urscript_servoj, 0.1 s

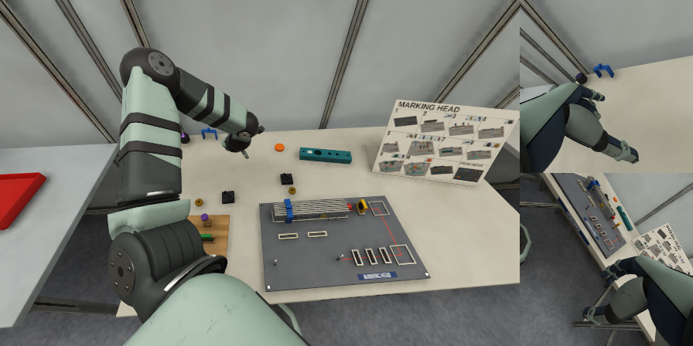R joints 149 36 -66 97 -69 -42 -80, 322 -484 183, 0 0 -100, 57 82 0, 51, tips 12 8 104, 20 71 105, 5 71 105, -8 34 56. L joints 136 43 13 112 62 20 58, 464 463 121, 31 0 -95, -4 -100 -1, 61, tips 13 11 103, 13 -89 104, 5 -37 63, -8 -34 55. Torso joints 777. Base. Head 40 52. Camera 111 49 653, 47 40 -78, 64 -76 0
servoj([2.5977, 0.6268, -1.1570, 1.6867, -1.2019, -0.7316, -1.3999]) # right
rq_move(95) # right
set_thumb([0.012, 0.008, 0.104]) # right
set_index([0.020, 0.071, 0.105]) # right
set_middle([0.005, 0.071, 0.105]) # right
set_ring([-0.008, 0.034, 0.056]) # right
servoj([2.3819, 0.7504, 0.2315, 1.9508, 1.0781, 0.3444, 1.0055]) # left
rq_move(62) # left
set_thumb([0.013, 0.011, 0.103]) # left
set_index([0.013, -0.089, 0.104]) # left
set_middle([0.005, -0.037, 0.063]) # left
set_ring([-0.008, -0.034, 0.055]) # left
set_torso([0.777])
set_base([0.000, 0.000, 0.0000])
set_head([0.7004, 0.9006])

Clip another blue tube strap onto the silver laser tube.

servoj([2.5984, 0.6252, -1.1573, 1.6871, -1.2020, -0.7318, -1.3990]) # right
rq_move(93) # right
set_thumb([0.012, 0.007, 0.105]) # right
servoj([2.3617, 0.8127, 0.1799, 1.7580, 1.0305, 0.3217, 0.9803]) # left
rq_move(63) # left
set_index([0.013, -0.090, 0.104]) # left
set_base([0.000, 0.000, -0.0001])
